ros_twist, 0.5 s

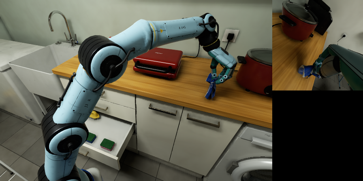R 319 -770 619, 0 0 -100, -71 -70 0, 0, tips 16 46 149, 26 62 150, 5 63 150, -15 57 144, -33 60 130. Camera -63 -197 1000, 73 -29 -62, -38 -92 -2

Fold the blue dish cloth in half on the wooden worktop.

twist: {linear: {x: 0.075, y: 0.075, z: -0.101}, angular: {x: 0.00, y: 0.00, z: 0.00}}
gripper: {position: 0.000}
thumb: {thumb_x: 0.000, thumb_y: 0.000, thumb_z: 0.000}
index: {index_x: 0.000, index_y: 0.000, index_z: 0.000}
middle: {middle_x: 0.000, middle_y: 0.000, middle_z: 0.000}
ring: {ring_x: 0.000, ring_y: 0.000, ring_z: 0.000}
little: {little_x: 0.000, little_y: 0.000, little_z: 0.000}
